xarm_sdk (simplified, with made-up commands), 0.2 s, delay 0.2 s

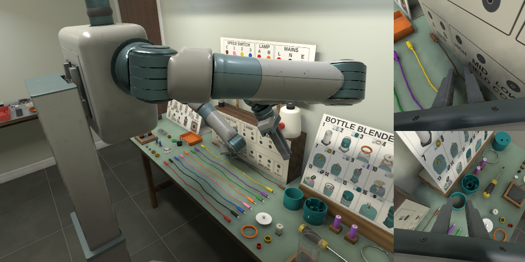R 557 -257 1057, 23 -44 -86, -89 -47 0, 28. L 629 147 838, 39 63 -67, 85 -53 0, 21. Camera -159 -741 1592, 49 74 -45, 81 -58 -7
right.set_servo_cartesian([556.9, -256.8, 1056.6, -180.0, -30.2, -62.3])
right.set_gripper_position(186)
left.set_servo_cartesian([628.6, 147.4, 838.0, -179.9, -48.1, 57.9])
left.set_gripper_position(139)

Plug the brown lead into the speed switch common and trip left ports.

right.set_servo_cartesian([556.9, -256.6, 1056.7, -180.0, -30.1, -62.3])
left.set_servo_cartesian([629.5, 147.6, 838.0, -180.0, -48.1, 57.9])
left.set_gripper_position(0)
